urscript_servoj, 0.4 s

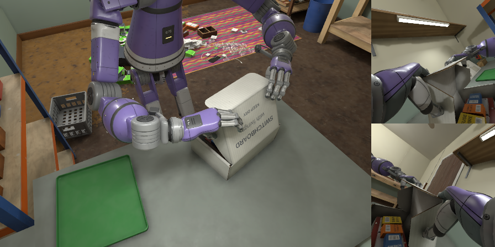R joints 40 26 -9 89 100 -66 -57, 514 -97 186, 18 68 -71, 35 63 69, 64, tips 16 7 125, 21 86 125, 4 86 125, -12 87 121. L joints 38 56 -37 112 108 -17 -43, 483 100 190, 36 -61 -70, -53 48 -70, 66, tips 15 -6 124, 21 -87 126, 4 -86 125, -13 -87 122. Torso joints 500. Base. Camera 820 -409 677, -58 35 -74, 54 84 -3
servoj([0.7059, 0.4568, -0.1538, 1.5618, 1.7421, -1.1569, -0.9878]) # right
rq_move(84) # right
set_thumb([0.016, 0.007, 0.125]) # right
set_index([0.021, 0.086, 0.125]) # right
set_middle([0.004, 0.086, 0.125]) # right
set_ring([-0.012, 0.087, 0.121]) # right
servoj([0.6666, 0.9710, -0.6466, 1.9547, 1.8794, -0.2996, -0.7426]) # left
rq_move(80) # left
set_thumb([0.015, -0.006, 0.124]) # left
set_index([0.021, -0.087, 0.126]) # left
set_middle([0.004, -0.086, 0.125]) # left
set_ring([-0.013, -0.087, 0.122]) # left
set_torso([0.500])
set_base([0.000, 0.000, 0.0000])

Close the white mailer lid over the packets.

servoj([0.5365, 0.3966, -0.0527, 1.5901, 1.8307, -1.1562, -1.3532]) # right
rq_move(87) # right
set_thumb([0.017, 0.008, 0.125]) # right
set_ring([-0.012, 0.088, 0.121]) # right
servoj([0.3425, 0.7825, -0.3766, 1.9745, 1.9781, -0.3664, -1.2743]) # left
rq_move(84) # left
set_thumb([0.018, -0.006, 0.124]) # left
set_index([0.021, -0.086, 0.125]) # left
set_ring([-0.013, -0.088, 0.122]) # left
